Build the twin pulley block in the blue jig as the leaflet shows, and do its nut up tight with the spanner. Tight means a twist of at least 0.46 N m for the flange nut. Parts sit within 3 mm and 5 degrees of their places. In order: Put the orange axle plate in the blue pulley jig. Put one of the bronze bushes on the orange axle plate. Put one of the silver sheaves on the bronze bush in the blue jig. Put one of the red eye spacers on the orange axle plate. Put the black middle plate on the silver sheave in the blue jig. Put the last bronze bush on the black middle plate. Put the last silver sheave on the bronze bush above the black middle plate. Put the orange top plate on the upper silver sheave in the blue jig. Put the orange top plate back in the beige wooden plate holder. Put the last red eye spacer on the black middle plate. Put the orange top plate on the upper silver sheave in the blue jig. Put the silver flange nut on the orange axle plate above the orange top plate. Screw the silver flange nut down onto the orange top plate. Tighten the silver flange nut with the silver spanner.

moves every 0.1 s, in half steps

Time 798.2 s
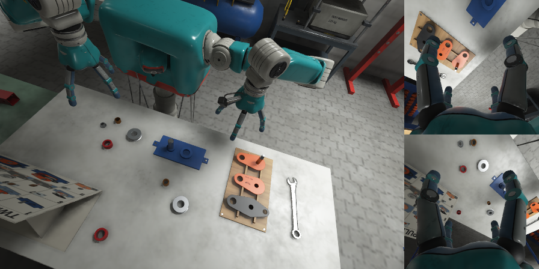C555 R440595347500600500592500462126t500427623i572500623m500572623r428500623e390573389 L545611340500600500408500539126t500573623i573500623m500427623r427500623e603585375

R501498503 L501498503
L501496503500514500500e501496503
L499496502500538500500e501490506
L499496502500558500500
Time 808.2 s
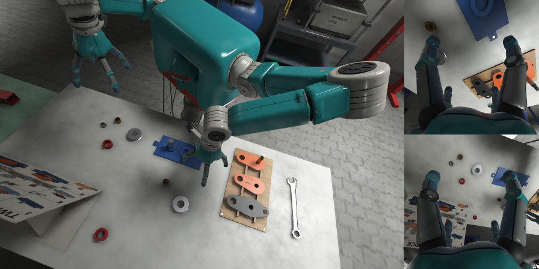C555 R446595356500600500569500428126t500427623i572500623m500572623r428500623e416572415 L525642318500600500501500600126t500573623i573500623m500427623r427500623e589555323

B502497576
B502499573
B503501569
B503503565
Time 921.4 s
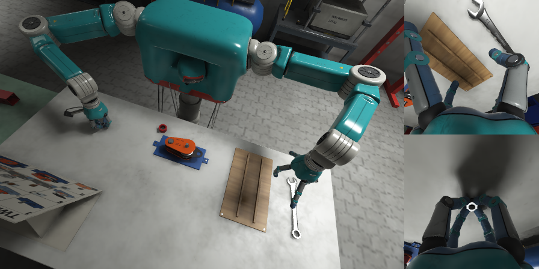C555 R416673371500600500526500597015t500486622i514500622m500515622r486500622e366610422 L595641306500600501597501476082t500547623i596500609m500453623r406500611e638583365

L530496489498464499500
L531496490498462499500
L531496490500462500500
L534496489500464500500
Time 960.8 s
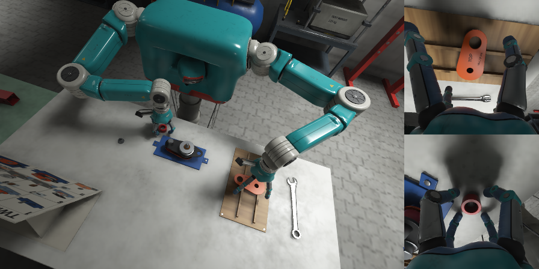C555 R480672372500600500550501587059t500464623i536500623m500536622r464500623e408623379 L570660312500600500444500583126t500573623i595500609m500428624r403500608e630596352

L502494501500536500500i501500499
L502494501500534500500
L502494501500534500500
L502494501500534500500
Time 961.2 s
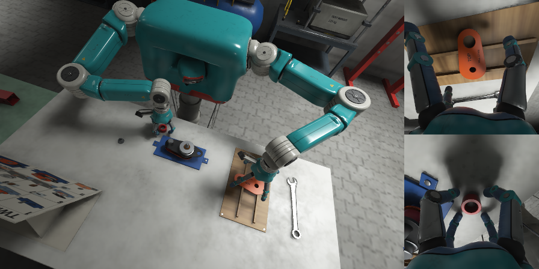C555 R480672372500600500550501587059t500464623i536500623m500536622r464500623e408623379 L571660312500600500472500596126t500573623i595500610m500428624r404500609e630596352

L502496501500536500500
L502496501500536500500
L502494501500534500500
L502494501500534500500
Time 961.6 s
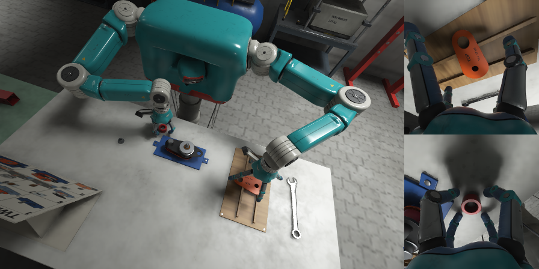C555 R480672372500600500550501587059t500464623i536500623m500536622r464500623e408623379 L571659312500600500498500600126t500573623i595500610m500428624r404500609e630596353

L502494501500536500500
L502494501500536500500
L502492501500534500500
L502494501500530500500
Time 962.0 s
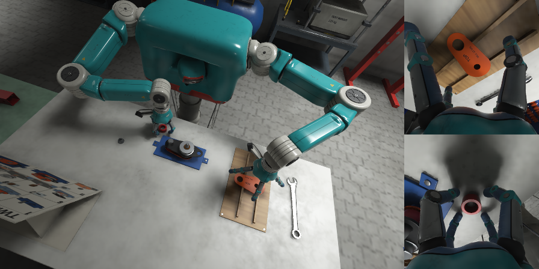C555 R480672372500600500550501587059t500464623i536500623m500536622r464500623e408623379 L571659311500600500525500597126t500573623i595500610m500428624r404500609e630596353

L501500498500522500500
L503506499500514500500
L502506501
L500500500500502500500
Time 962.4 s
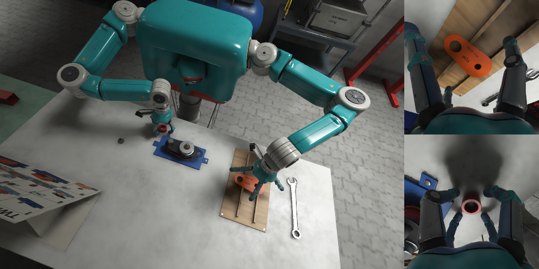C555 R480672372500600500550501587059t500464623i536500623m500536622r464500623e408623379 L572660311500600500534500594126t500573623i595500610m500428624r404500609e630596353

hold
hold
L501496503
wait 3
Rt500508500i492500500m500493500r508500500
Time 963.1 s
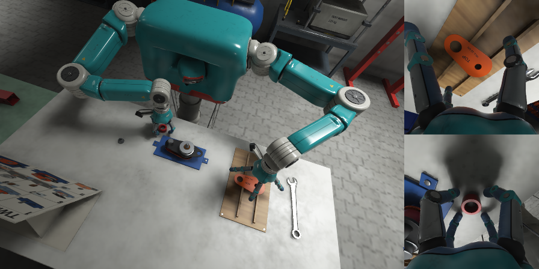C555 R480672372500600500550501587059t500464623i536500623m500536622r464500623e408623379 L572660311500600500534500594126t500573623i595500610m500428624r404500609e630596353

Rt500511500i489500500m500489500r511500500
Rt500512500i489500500r511500500
Rt500510500i489500500m500489500r511500500
Rt500505500i496500500m500496500r504500500
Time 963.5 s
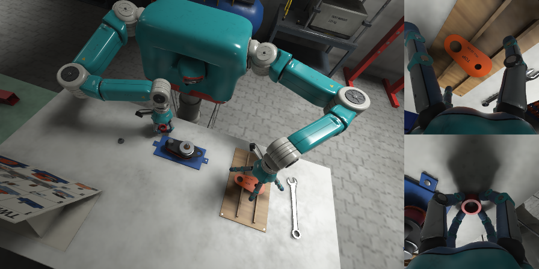C555 R480672372500600500550501587036t500476623i525500623m500526623r475500623e408623379 L572660311500600500534500594126t500573623i595500610m500428624r404500609e630596353

Rt500504500i496500500m500496500r504500500
Rt500502499i496500499m500497499r503500499
Rt500508497i489500496m500489496r511500496
Rt500513494i482500492m500482492r518500492
Rt500513494i481500491m500481491r519500491
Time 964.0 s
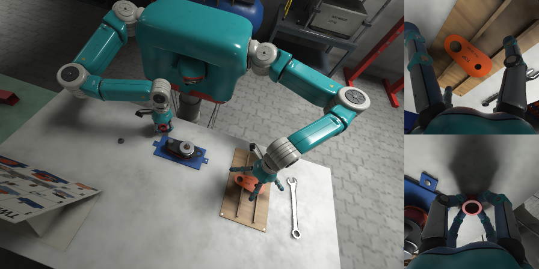C555 R480672372500600500550501587031t500479623i522500623m500523622r478500623e408623379 L572660311500600500534500594126t500573623i595500610m500428624r404500609e630596353

hold
hold
R501472503
R501446503500496500500
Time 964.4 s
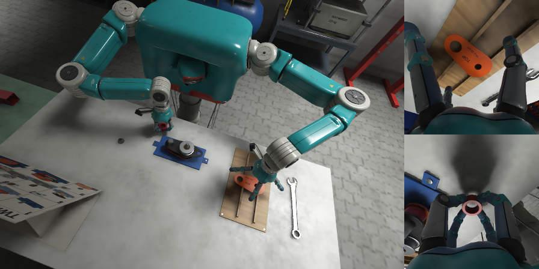C555 R480669372500600500550501587030t500479623i522500623m500522622r479500622e408622379 L572660311500600500534500594126t500573623i595500610m500428624r404500609e630596353

R503422499500478500500
R504406491500458500500e505422479
R509402477500442500500e510404478
R516408462500434500500
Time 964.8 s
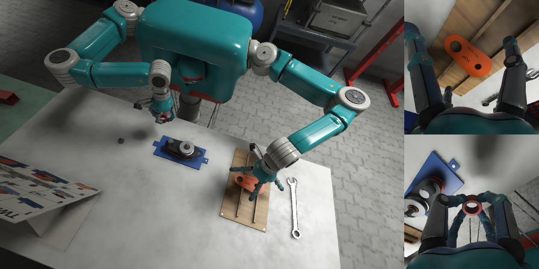C555 R481652369500600499523501597030t500479623i522500623m500522622r479500622e409606374 L572660311500600500534500594126t500573623i595500610m500428624r404500609e630596353

R529434440500430500500
R538468420502430501500
R542500415500434500500
R535526427500442500500
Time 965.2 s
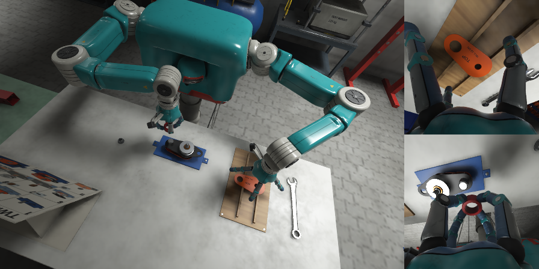C555 R489645351500600500467500594030t500479623i522500623m500522622r479500622e419599370 L572660311500600500534500594126t500573623i595500610m500428624r404500609e630596353

R521542456498460499500
R507544483498476499500
R501528496
hold
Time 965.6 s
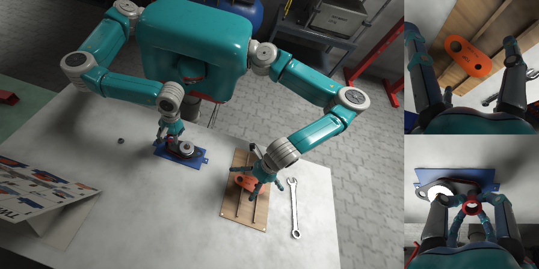C555 R491653347500600500453500588030t500479623i522500623m500522622r479500622e423604370 L572660311500600500534500594126t500573623i595500610m500428624r404500609e630596353

R501498503
hold
hold
hold
R499500504
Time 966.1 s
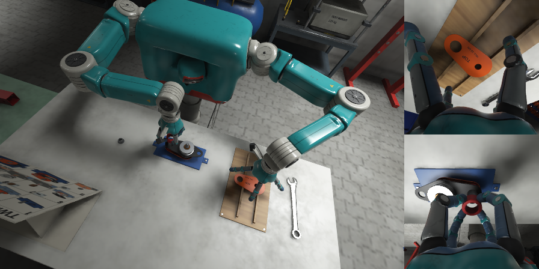C555 R491653347500600500453500588030t500479623i522500623m500522622r479500622e423604370 L572660311500600500534500594126t500573623i595500610m500428624r404500609e630596353

R498502506
R497506505
R498510503
R499512502
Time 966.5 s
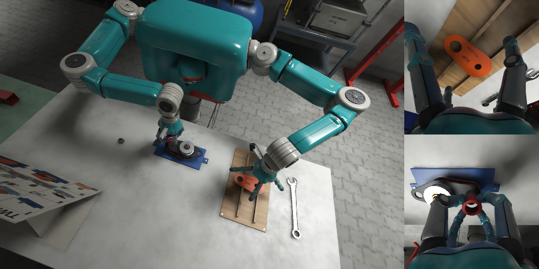C555 R490655348500600500453500588030t500479623i522500623m500522622r479500622e422605370 L572660311500600500534500594126t500573623i595500610m500428624r404500609e630596353

R502514501
R501518503
R498522506
R498514506
